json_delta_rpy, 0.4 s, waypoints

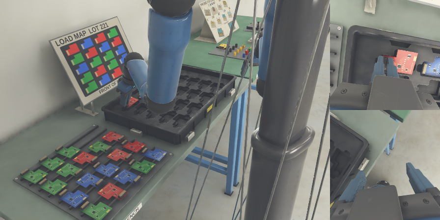R 341 -474 114, 39 -20 -90, -45 -89 0, 94. L 588 95 67, 35 10 -93, 32 -95 2, 10. Base. Camera -479 665 729, 69 -51 -51, -62 -79 -4

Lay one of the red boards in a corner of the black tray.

{"right": {"position": {"x": -0.2, "y": 0.1, "z": 0.3}}, "left": {"position": {"x": -0.8, "y": -0.5, "z": -4.4}, "rotation": {"roll": 0.3, "pitch": 0.2, "yaw": -0.1}, "grip": 0.00}, "base": {"forward": -0.1, "left": 0.1, "turn_left": 0.0}}
